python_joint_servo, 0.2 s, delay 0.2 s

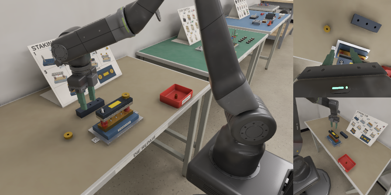R joints -35 37 76 0 68 8, 530 253 135, -1 -1 -100, 46 -89 1, 50. Torso joints 439. Base. Camera -36 546 544, 57 -61 -54, -73 -68 0
arm.servo_j([-0.617, 0.642, 1.323, -0.005, 1.187, 0.147])
arm.gripper.move(0.050)
torso.move(0.439)
base.move(0.000, 0.000, 0.000)

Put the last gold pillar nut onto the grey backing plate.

arm.servo_j([-0.691, 0.794, 1.150, 0.002, 1.200, -0.074])
